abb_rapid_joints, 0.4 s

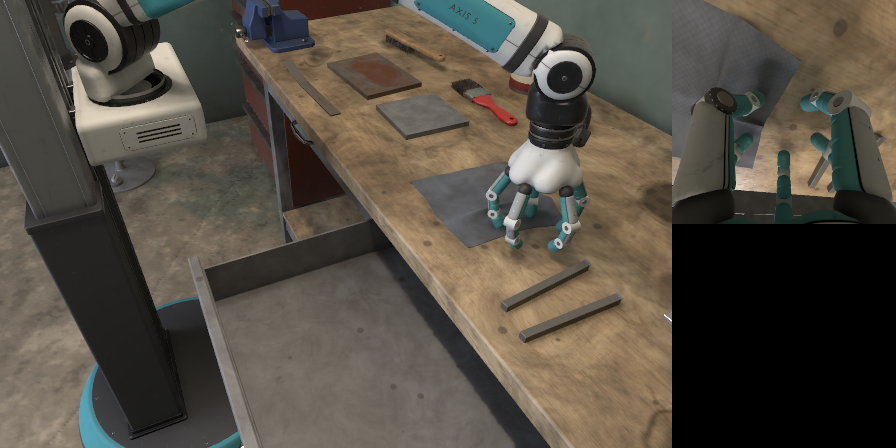R joints 42 58 58 -4 61 85, 581 -495 177, 1 -9 -100, -58 -81 7, 76, tips 0 -49 148, 42 -14 146, 26 36 146, -26 36 146, -48 -16 148. Torso joints 695. Camera 67 -951 702, 29 72 -63, 92 -39 -3
MoveAbsJ [42.4,57.8,58.0,-3.8,60.5,85.0], vmax, fine, tool0;
g_MoveTo 75.6;
Set_thumb [0.0,-49.1,147.8];
Set_index [42.0,-13.9,146.5];
Set_middle [26.1,35.7,146.3];
Set_ring [-26.1,35.5,146.3];
Set_little [-48.4,-16.1,148.3];
Set_torso [694.9];

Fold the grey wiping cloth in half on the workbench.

MoveAbsJ [42.9,57.1,58.8,-3.5,60.1,86.0], vmax, fine, tool0;
g_MoveTo 83.0;
Set_thumb [0.0,-50.1,145.9];
Set_index [46.8,-15.1,146.5];
Set_middle [29.1,40.3,146.4];
Set_ring [-28.6,40.2,146.3];
Set_little [-47.2,-15.3,146.3];
